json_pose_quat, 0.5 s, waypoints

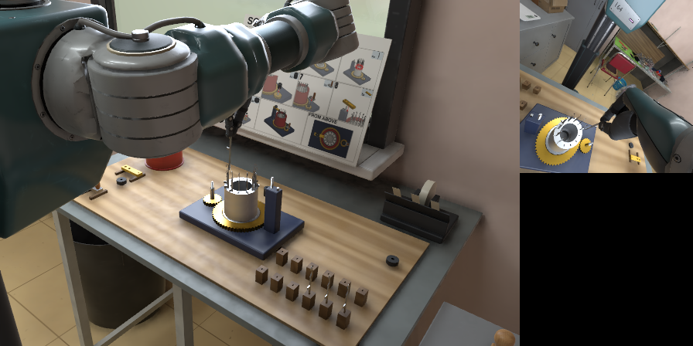R 516 4 238, -12 4 -99, -94 32 12, 0, tips 15 39 125, 17 50 125, 7 45 62, -10 43 56, -22 41 51. Base. Camera -275 -455 636, 79 38 -48, 45 -89 4
{"arm": {"position": [0.516, 0.004, 0.238], "rotation": [0.035, 0.582, -0.811, -0.052], "gripper": 0.000, "thumb": [0.015, 0.039, 0.125], "index": [0.017, 0.050, 0.125], "middle": [0.007, 0.045, 0.062], "ring": [-0.010, 0.043, 0.056], "little": [-0.022, 0.041, 0.051]}, "base": [0.000, 0.000, 0.000]}

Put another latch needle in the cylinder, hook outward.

{"arm": {"position": [0.516, 0.004, 0.211], "rotation": [0.033, 0.582, -0.811, -0.051], "thumb": [0.019, 0.054, 0.119], "index": [0.018, 0.043, 0.122]}}
